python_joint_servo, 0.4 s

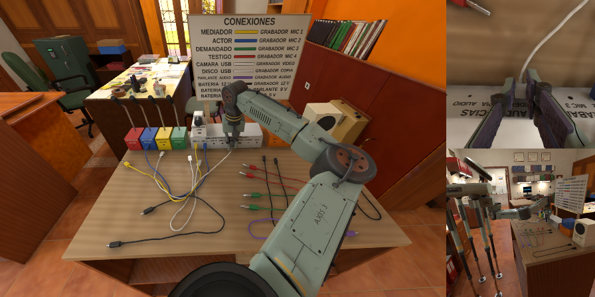R joints 51 97 -81 93 93 -93 39, 789 -38 48, 12 1 -99, -6 100 0, 16. Torso joints 617. Base. Head 0 41. Camera 241 0 504, 75 0 -66, 0 -100 0
arm.servo_j([0.895, 1.693, -1.411, 1.629, 1.625, -1.630, 0.689])
arm.gripper.move(0.016)
torso.move(0.617)
base.move(0.000, 0.000, 0.000)
head.move(0.001, 0.719)

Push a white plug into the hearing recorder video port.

arm.servo_j([0.894, 1.693, -1.411, 1.625, 1.631, -1.638, 0.688])
arm.gripper.move(0.027)
